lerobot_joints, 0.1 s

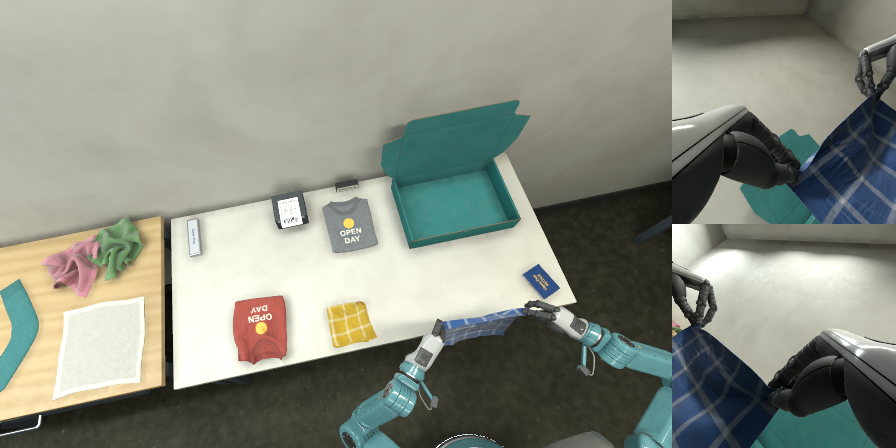R joints 102 61 -53 130 55 -34 44, 578 -104 246, 57 57 -59, 42 41 81, 0, tips 14 38 125, 22 49 125, 4 47 126. L joints 72 37 -7 129 64 -64 15, 580 146 245, 60 -55 -59, -43 40 -81, 0, tips 12 -39 125, 21 -46 124, 4 -50 125. Torso joints 72. Base. Camera 430 408 1344, 43 -3 -90, -18 -98 -5
{"right_j1.pos": 102.0, "right_j2.pos": 61.2, "right_j3.pos": -52.5, "right_j4.pos": 129.5, "right_j5.pos": 55.3, "right_j6.pos": -33.9, "right_j7.pos": 43.8, "right_grip.pos": 0, "right_thumb_x.pos": 14.0, "right_thumb_y.pos": 38.4, "right_thumb_z.pos": 124.6, "right_index_x.pos": 22.1, "right_index_y.pos": 48.5, "right_index_z.pos": 125.0, "right_middle_x.pos": 3.5, "right_middle_y.pos": 47.1, "right_middle_z.pos": 125.7, "left_j1.pos": 71.9, "left_j2.pos": 37.0, "left_j3.pos": -6.6, "left_j4.pos": 129.5, "left_j5.pos": 63.7, "left_j6.pos": -64.1, "left_j7.pos": 14.8, "left_grip.pos": 0, "left_thumb_x.pos": 11.9, "left_thumb_y.pos": -39.4, "left_thumb_z.pos": 125.2, "left_index_x.pos": 21.3, "left_index_y.pos": -46.4, "left_index_z.pos": 124.3, "left_middle_x.pos": 4.4, "left_middle_y.pos": -50.0, "left_middle_z.pos": 125.4, "t1.pos": 71.6, "forward.pos": 0.0, "left.pos": 0.0, "turn_left.pos": 0.0}

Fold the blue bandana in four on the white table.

{"right_j1.pos": 101.0, "right_j2.pos": 60.1, "right_j3.pos": -54.0, "right_j4.pos": 127.3, "right_j5.pos": 55.2, "right_j6.pos": -32.7, "right_j7.pos": 41.4, "right_grip.pos": 1, "right_thumb_x.pos": 15.7, "right_thumb_y.pos": 48.8, "right_thumb_z.pos": 121.7, "right_index_x.pos": 20.4, "right_index_y.pos": 41.4, "right_index_z.pos": 122.3, "right_middle_x.pos": 4.1, "right_middle_y.pos": 43.3, "right_middle_z.pos": 124.0, "left_j1.pos": 70.5, "left_j2.pos": 36.4, "left_j3.pos": -7.6, "left_j4.pos": 127.4, "left_j5.pos": 63.3, "left_j6.pos": -62.2, "left_j7.pos": 12.1, "left_grip.pos": 0, "left_thumb_x.pos": 15.6, "left_thumb_y.pos": -53.6, "left_thumb_z.pos": 120.7, "left_index_x.pos": 20.5, "left_index_y.pos": -42.3, "left_index_z.pos": 122.3, "left_middle_x.pos": 3.9, "left_middle_y.pos": -47.6, "left_middle_z.pos": 123.8, "t1.pos": 71.6, "forward.pos": 0.0, "left.pos": 0.3, "turn_left.pos": 0.0}
